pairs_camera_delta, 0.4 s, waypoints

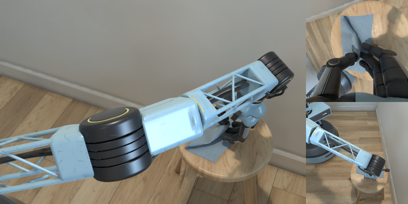R 219 70 1271, -25 50 83, 77 62 -14, 0, tips 0 -5 174, 30 19 178, 0 15 181, -30 19 178. Camera 1480, -3 -68 -73

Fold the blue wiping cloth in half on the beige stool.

position x=+1 y=+1 z=+2 rotation rx=-0.1 ry=+0.0 rz=+0.0 thumb thumb_x=+0 thumb_y=+21 thumb_z=-12 index index_x=+0 index_y=-1 index_z=+0 middle middle_x=+0 middle_y=-25 middle_z=-10 ring ring_x=+0 ring_y=-1 ring_z=+0
